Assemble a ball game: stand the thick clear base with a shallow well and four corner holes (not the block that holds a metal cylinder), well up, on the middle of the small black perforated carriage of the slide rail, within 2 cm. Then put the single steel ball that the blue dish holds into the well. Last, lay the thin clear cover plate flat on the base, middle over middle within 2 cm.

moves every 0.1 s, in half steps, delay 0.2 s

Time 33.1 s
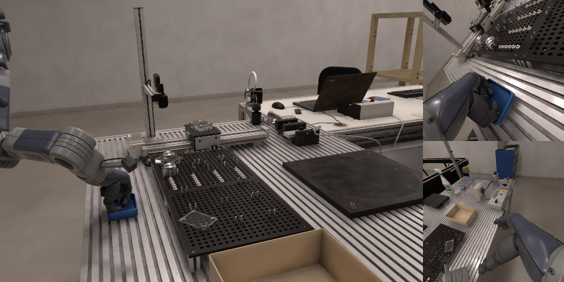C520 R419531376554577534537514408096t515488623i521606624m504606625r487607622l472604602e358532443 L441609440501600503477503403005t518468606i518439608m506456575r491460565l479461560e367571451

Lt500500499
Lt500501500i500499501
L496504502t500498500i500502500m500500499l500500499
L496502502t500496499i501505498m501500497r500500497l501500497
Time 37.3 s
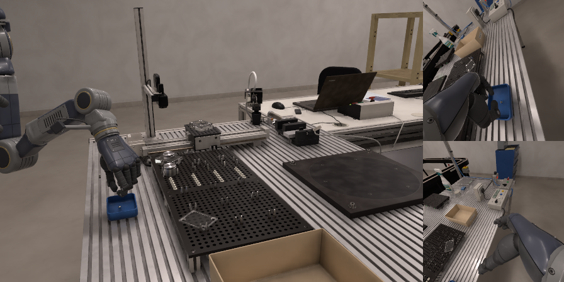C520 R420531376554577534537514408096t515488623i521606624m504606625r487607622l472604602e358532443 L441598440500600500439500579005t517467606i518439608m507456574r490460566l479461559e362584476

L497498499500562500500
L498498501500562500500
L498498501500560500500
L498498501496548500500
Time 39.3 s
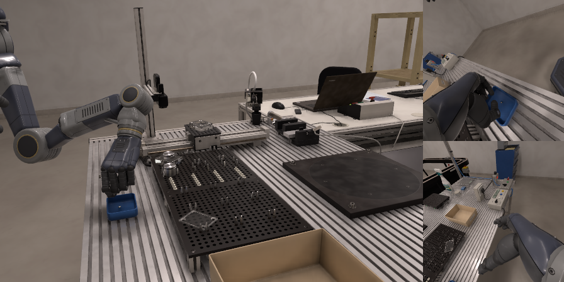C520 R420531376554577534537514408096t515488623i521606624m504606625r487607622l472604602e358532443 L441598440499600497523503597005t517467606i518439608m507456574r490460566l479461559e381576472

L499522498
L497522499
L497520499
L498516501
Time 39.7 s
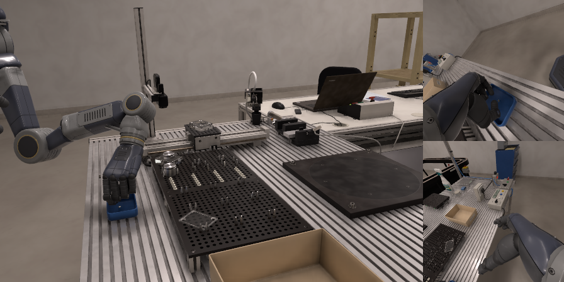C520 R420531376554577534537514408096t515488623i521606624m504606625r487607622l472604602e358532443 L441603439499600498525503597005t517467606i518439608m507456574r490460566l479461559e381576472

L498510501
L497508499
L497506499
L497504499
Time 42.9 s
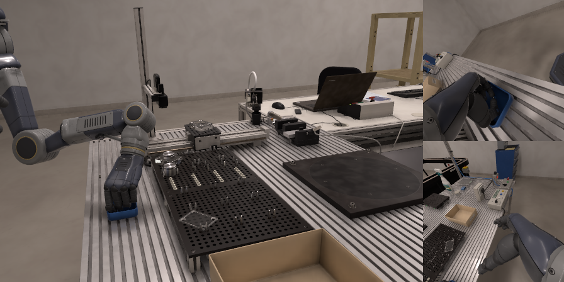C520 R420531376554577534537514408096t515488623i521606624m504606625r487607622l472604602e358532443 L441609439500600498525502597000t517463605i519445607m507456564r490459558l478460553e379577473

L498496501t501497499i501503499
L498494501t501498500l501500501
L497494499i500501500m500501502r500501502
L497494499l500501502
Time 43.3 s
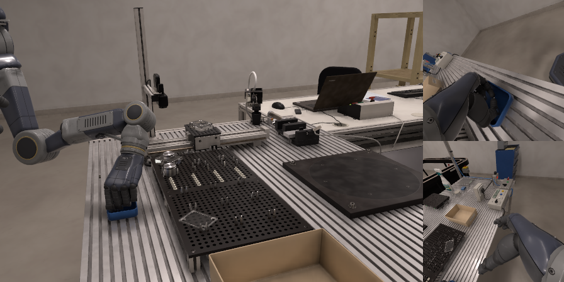C520 R420531376554577534537514408096t515488623i521606624m504606625r487607622l472604602e358532443 L441609439499600498525502597000t518463606i519446607m507455565r490458557l478459552e380577473

L497492499t500498499i500502500m500501502r500501502l500501502
L497492499m500500502
L497490499
L497488499
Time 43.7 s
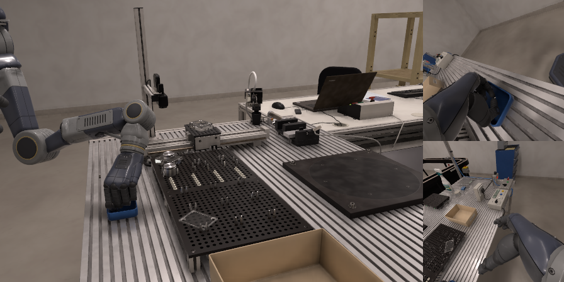C520 R420531376554577534537514408096t515488623i521606624m504606625r487607622l472604602e358532443 L441608439499600498525502597000t518463606i519445608m507456566r490459559l478460554e380577473

L498484501
L498480501
L499480498
L497482499
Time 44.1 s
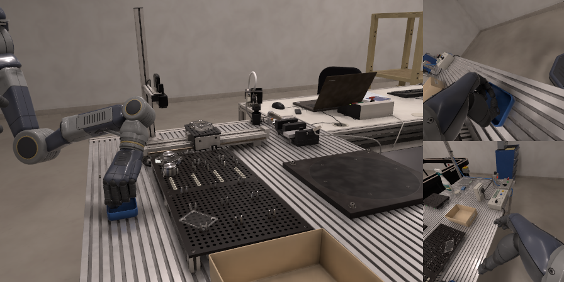C520 R420531376554577534537514408096t515488623i521606624m504606625r487607622l472604602e358532443 L441605439500600498525502597000t518463606i519446608m507456568r490459560l478460554e380577473

L497488499
hold
hold
hold
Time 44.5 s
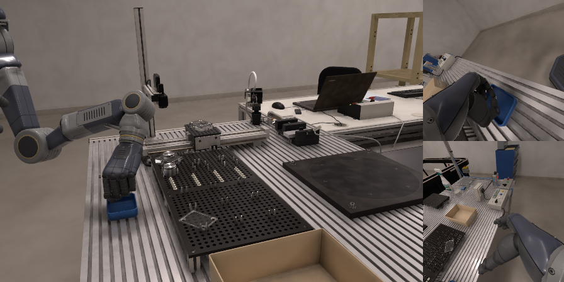C520 R420531376554577534537514408096t515488623i521606624m504606625r487607622l472604602e358532443 L441602439500600498525502597000t518463606i519446608m507456568r490459560l478460554e381576473

L497494499502486499500
L497492499504470500500e480508492
L496496500504458500500e468514495
L497498499502448499500
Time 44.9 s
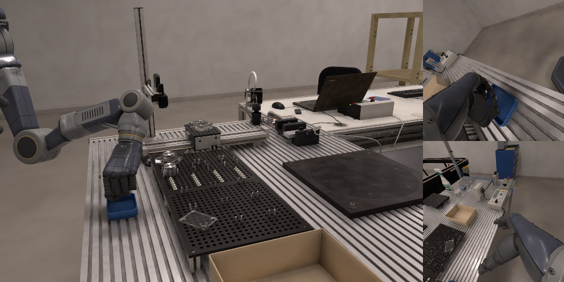C520 R420532376554577534537514408096t515488623i521606624m504606625r487607622l472604602e358532443 L441601439500600499514501599000t518463606i519446608m507456568r490459560l478460554e379577472

L498498501500444500500
L498498501500442500500
L497500499499442498500
L497500499501442497500i500503498r500500501
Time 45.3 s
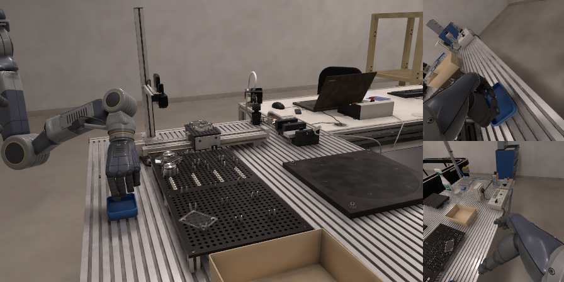C520 R420531376554577534537514408096t515488623i521606624m504606625r487607622l472604602e358532443 L441601439499600500472500596000t518463606i519446608m507456568r490459560l478460554e369581473

L497498499502442499500
L497498499500444500500
L497500499500444500500
L497500499500442500500
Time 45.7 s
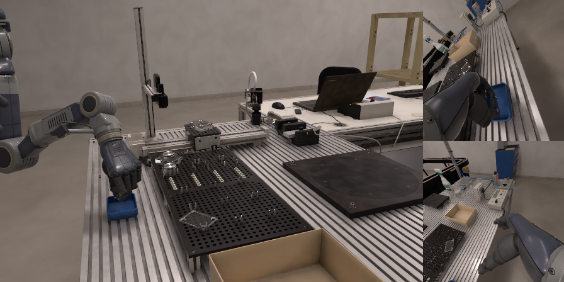C520 R420531376554577534537514408096t515488623i521606624m504606625r487607622l472604602e358532443 L441601439500600500438500578000t518463606i519446608m507456568r490459561l478460554e362584476

L497498499500442500500
L497498499500442500500
L500498500502442499500
L499498498502442499500
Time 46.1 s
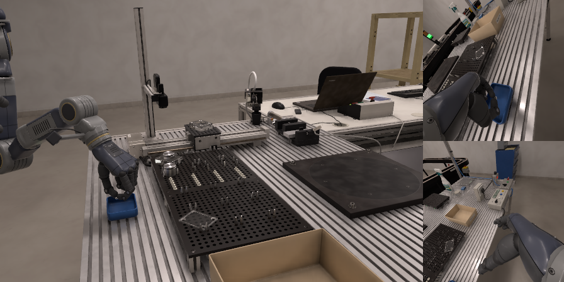C520 R420531376554577534537514408096t515488623i521606624m504606625r487607622l472604602e358532443 L441601439500600500408500539000t518463606i519446608m507456568r490459561l478460554e355585479

L497498499500442500500e496494475
L498500501499444498500
L497500499500454500500
L497498499500466500500
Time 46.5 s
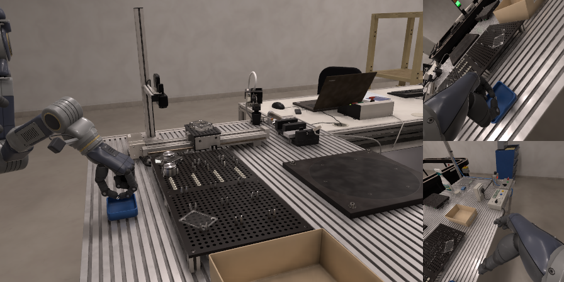C520 R420531376554577534537514408096t515488623i521606624m504606625r487607622l472604602e358532443 L441601439500600500400500501000t518463606i519446608m507456568r490459561l478460554e355585476

L497498499502482499500
hold
L498498501
L498498501500500500500
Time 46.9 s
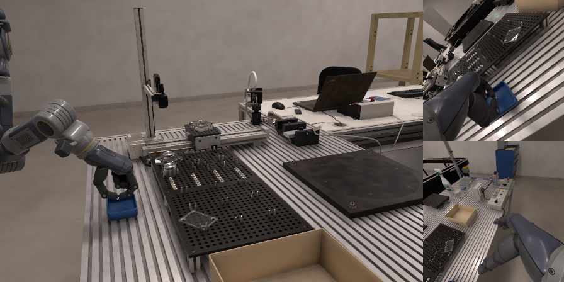C520 R420532376554577534537514408096t515488623i521606624m504606625r487607622l472604602e358532443 L441601439500600500402500479000t518463606i519446608m507456568r490459561l478460554e355584472

L498496501
L501482502500496500500
L506464506500490500500
L519454524499480498500
L538452546499472498500
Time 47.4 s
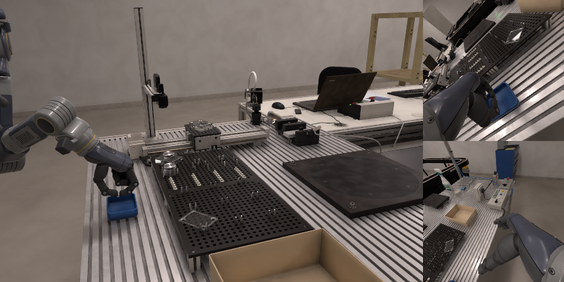C520 R420531376554577534537514408096t515488623i521606624m504606625r487607622l472604602e358532443 L442597440500600500403500476000t518463606i519446608m507456568r490459561l478460554e357583470

L552458563499466498500
L562464574499464498500
L566468578499464498500
L565468579498464496500
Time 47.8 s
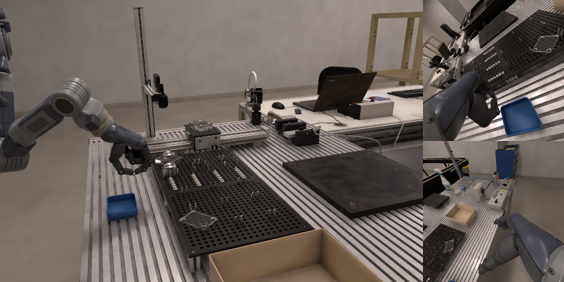C520 R420531376554577534537514408096t515488623i521606624m504606625r487607622l472604602e358532443 L451589451501600499410501456000t518463606i519446608m507456568r490459561l478460554e362579464

L561468581498464496500
L559470582500464496500
L554474585501464497500
L549478587499462498500
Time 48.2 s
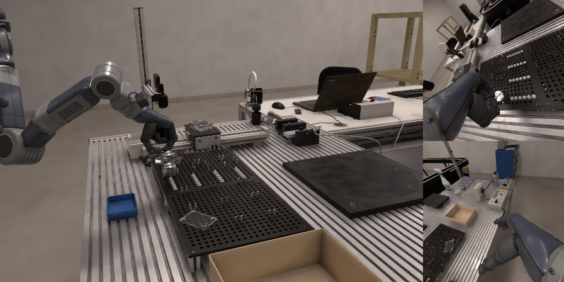C520 R420531376554577534537514408096t515488623i521606624m504606625r487607622l472604602e358532443 L466582469503600498426501432000t518463606i519446608m507456568r490459561l478460554e376572459

L542482591498462496500e557464506
L536486594500464496500e554466512
L531488597500464496500
L525492602501464497500
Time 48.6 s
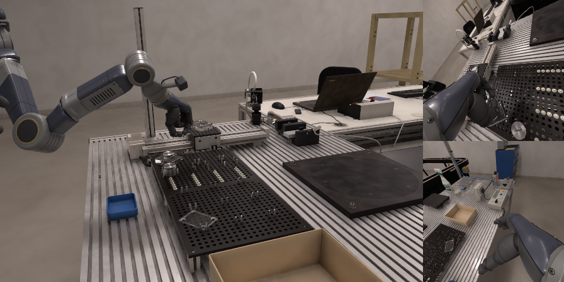C520 R420532376554577534537514408096t515488623i521606624m504606625r487607622l472604602e358532443 L477578489504600499449501414000t518463606i519446608m507456568r490459561l478460554e390564459

L519496603499464498500
L514498603498464496500
L511500605500464496500
L508502604501464497500
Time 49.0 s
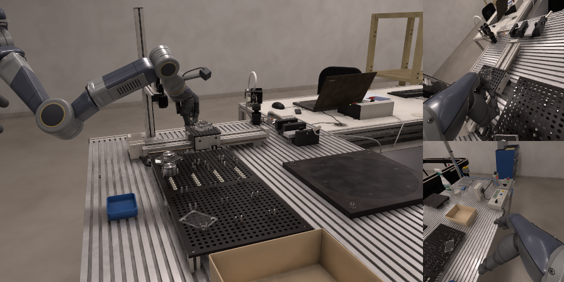C520 R420531376554577534537514408096t515488623i521606624m504606625r487607622l472604602e358532443 L483577512506600499475501403000t518463606i519446608m507456568r490459561l478460554e402557466

L509504602501464497500
L508506591499466498500
L504518563499478498500
L500530534501490497500
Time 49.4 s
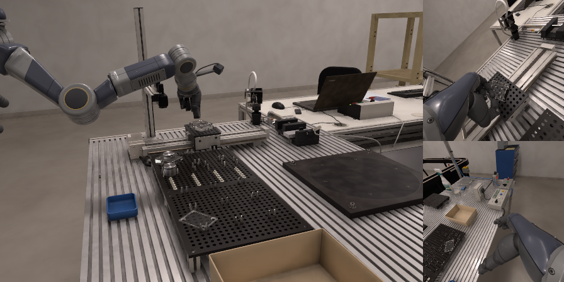C520 R420531376554577534537514408096t515488623i521606624m504606625r487607622l472604602e358532443 L486578535508600501502500400000t518463606i519446608m507456568r490459561l478460554e411551478

L497530511
L496522502
L497510499
L497502499
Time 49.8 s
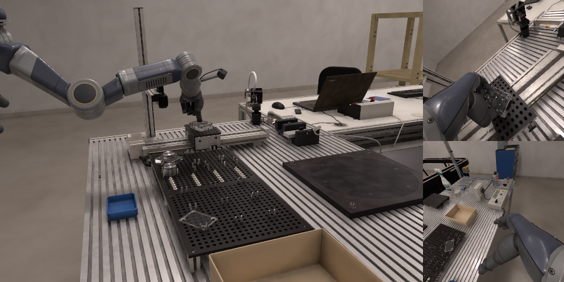C520 R420531376554577534537514408096t515488623i521606624m504606625r487607622l472604602e358532443 L487584542509600501510500401000t518463606i519446608m507456568r490459561l478460554e413549484

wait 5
L497496499
hold
hold
hold
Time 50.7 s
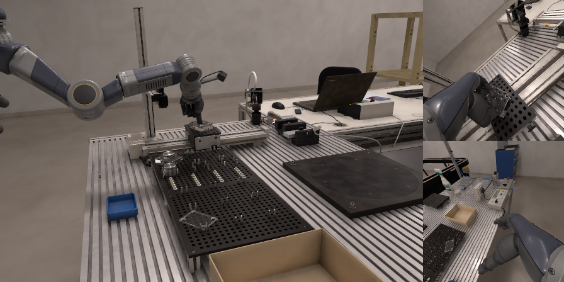C520 R420531376554577534537514408096t515488623i521606624m504606625r487607622l472604602e358532443 L487585542509600501510500400000t518463606i519446608m507456568r490459561l478460554e413550485

L496496497t500499500i500501499
L496494497t500499500i500501500
Lt500502500i500498500
Lt500503500i500497500
Lt500504500i499494500m500500501
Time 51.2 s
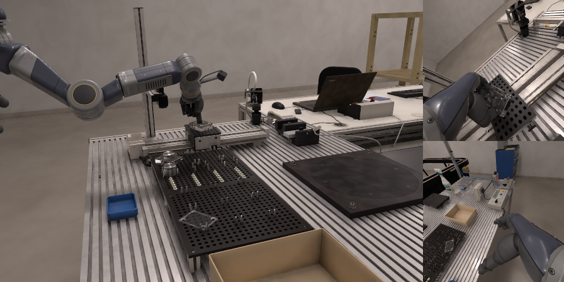C520 R420531376554577534537514408096t515488623i521606624m504606625r487607622l472604602e358532443 L487585542509600501510500400000t518463607i519446608m507456568r490459561l478460554e413550484

Lt500502500m500500502r500500502l500500502
Lm500500505r500501503
L497496499t500503500i500495500m500501504r500501504
L497480499t499511500i499488500m499501503l500500502
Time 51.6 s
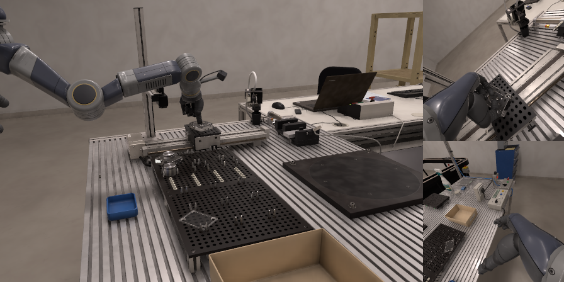C520 R420531376554577534537514408096t515488623i521606624m504606625r487607622l472604602e358532443 L487585542509600501510500400003t518467606i518440608m507456570r490459562l478460556e413549484

L496462497500502500500t497519503i497481502m499500502r500500502
L497458486499512498500t497517509i497477514l500500502e501492481
L499462469497526495500t498517515i498482515
L502476449496532493500t500512513l501501502
